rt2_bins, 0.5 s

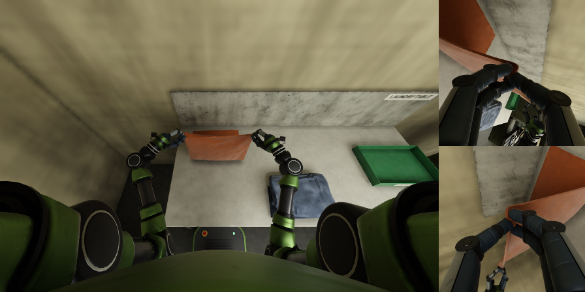R 559 -186 396, 77 44 -46, -40 -23 -89, 0, tips 0 -6 145, 12 4 147, -12 4 147. L 555 191 398, 65 -60 -46, 34 -31 89, 0, tips 0 5 142, 12 -8 145, -12 -2 143. Base. Head 0 57. Camera 101 0 1010, 54 0 -84, 0 -100 0

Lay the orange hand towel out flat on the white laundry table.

0 124 128 123 128 130 128 255 128 128 128 128 128 128 128 128 128 125 128 123 128 128 127 254 128 128 128 128 128 128 128 128 128 128 128 128 128 128
